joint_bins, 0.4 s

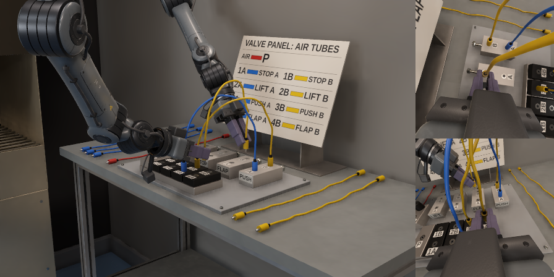R joints -10 32 -75 82 34 15 21, 223 -36 107, 68 64 -35, 68 -73 0, 13. L joints 13 46 -77 96 -1 -23 40, 329 128 96, 41 -44 -80, -73 -68 0, 13. Torso joints 744. Base. Camera 312 -1291 472, -6 97 -25, 100 6 -1

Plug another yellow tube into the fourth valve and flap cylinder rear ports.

132 115 130 108 125 134 130 1 129 120 128 117 128 132 127 0 128 128 128 128
